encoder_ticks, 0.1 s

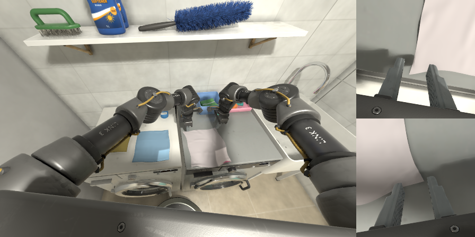R joints 84 9 -126 46 -56 24 34, 645 -212 353, -4 7 -100, 98 19 -2, 33. L joints 79 -15 -120 34 -62 18 67, 604 -14 353, -1 -7 -100, -98 -19 2, 32. Torso joints 866. Base. Head 5 50. Camera 128 7 1008, 64 6 -77, 9 -100 0
2999,2153,615,2573,1411,2318,2437,33,2950,1874,682,2435,1342,2256,2814,32,866,0,0,2048,2106,2616

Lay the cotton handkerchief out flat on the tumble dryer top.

2996,2149,613,2562,1413,2322,2434,36,2948,1868,674,2420,1346,2264,2810,32,866,0,0,2048,2106,2616
